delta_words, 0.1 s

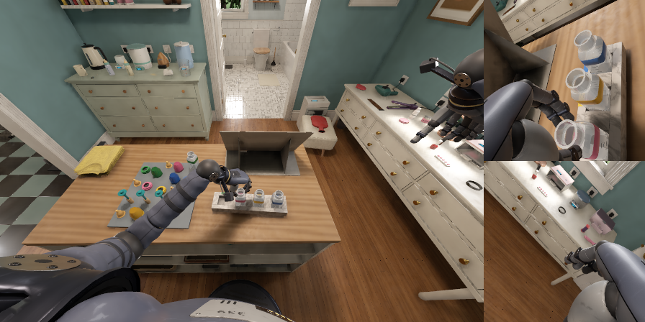R 556 301 370, 0 100 0, 97 0 23, 96, tips 15 -12 123, 21 106 124, 4 106 125, -13 107 122, -28 104 102. L -6 588 360, 0 100 1, -87 1 -50, 28, tips 16 -25 124, 24 -68 125, 6 -68 125, -10 -43 56, -22 -42 51. Base. Camera 706, 0 74 67, 100 0 0

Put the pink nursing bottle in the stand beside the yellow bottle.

R right 0t500500500 L up 1 open 4t500503500i500497500m500497500r500500500l500500500 B500500500
